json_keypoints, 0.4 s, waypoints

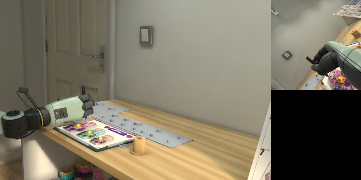R 420 -408 911, 97 23 3, 22 -96 17, 5, tips 20 43 148, 27 69 149, 6 67 150, -17 63 144. Camera -414 -1090 1140, 86 48 -18, 49 -87 3
{"arm": {"points": [303.7, -435.0, 907.2, 417.7, -395.5, 908.5, 423.2, -419.9, 912.8], "thumb": [19.9, 43.3, 147.8], "index": [26.5, 68.7, 149.4], "middle": [6.0, 66.8, 149.5], "ring": [-16.6, 63.1, 144.4]}}

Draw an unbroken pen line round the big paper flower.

{"arm": {"points": [301.6, -435.3, 907.2, 416.2, -398.4, 908.8, 420.6, -417.6, 912.2], "thumb": [20.9, 70.3, 136.8], "index": [25.9, 51.2, 141.6], "middle": [6.0, 57.8, 144.5], "ring": [-16.2, 60.8, 143.4]}}
